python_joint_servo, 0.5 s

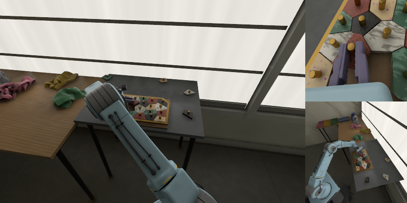R joints -20 59 -18 72 -74 93 -82, 668 -51 888, -10 -89 -44, -99 11 0, 12. Torso joints 448. Base. Head -27 40. Camera 16 146 1446, 68 -35 -64, -45 -89 0
arm.servo_j([-0.357, 1.023, -0.321, 1.253, -1.300, 1.625, -1.434])
arm.gripper.move(0.012)
torso.move(0.448)
base.move(0.000, 0.000, 0.000)
head.move(-0.470, 0.698)

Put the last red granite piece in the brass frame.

arm.servo_j([-0.353, 1.039, -0.317, 1.251, -1.298, 1.613, -1.417])
arm.gripper.move(0.007)
